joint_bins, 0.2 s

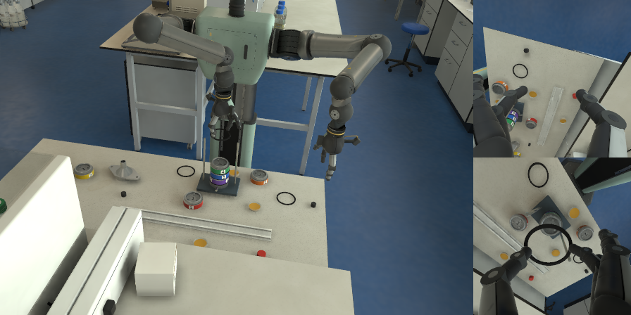R joints 110 6 -105 128 -66 8 65, 312 14 295, -2 1 -100, -83 55 2, 61, tips 0 -43 145, 23 80 145, 0 35 146, -23 79 145. L joints 125 63 -132 103 -77 13 -45, 483 428 312, -2 -1 -100, 98 18 -2, 80, tips 0 49 145, 23 -102 129, 0 -48 147, -23 -103 129. Torso joints 882. Base. Camera 1697 246 1162, -81 -9 -58, -16 98 7

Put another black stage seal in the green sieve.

115 119 114 121 133 110 126 93 128 128 128 128 128 128 128 128 128 128 128 128 128 128 128 128 128 128 128 162 128 128 128 128 128 128 128 128 128 128 128 128 128 128 128 128
